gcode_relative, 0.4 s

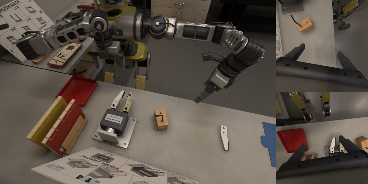R 277 32 177, 0 0 -100, 0 100 0, 110. L 349 433 157, 1 -36 -93, -90 41 -17, 110. Base. Camera 774 269 638, -62 -14 -77, -18 98 -4

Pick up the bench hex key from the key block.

T2 G91 G1 X31.7 Y-53.7 Z-0.1 A2.7 B6.5 C10.7 S110.0
